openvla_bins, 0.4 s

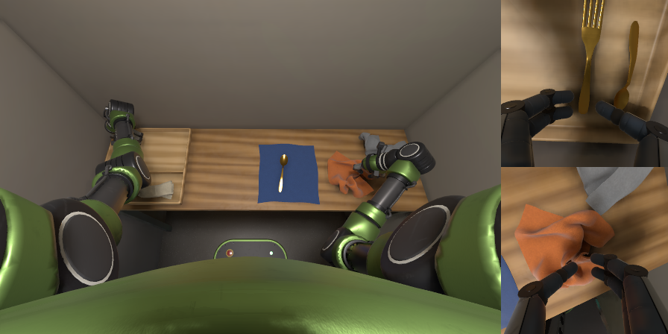R 460 22 855, 21 27 94, 95 19 -27, 18, tips 0 -19 145, 12 17 147, -12 17 147. L -543 -114 990, 0 41 91, -100 -5 2, 27, tips 0 23 129, 12 -22 131, -12 -22 131. Base. Head 0 66. Camera 889, 0 -41 -91

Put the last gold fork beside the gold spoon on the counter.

128 128 128 128 128 128 37 128 128 128 128 128 128 128 128 128 128 131 136 128 128 128 55 128 128 128 128 128 128 128 128 128 128 128 128 128 128
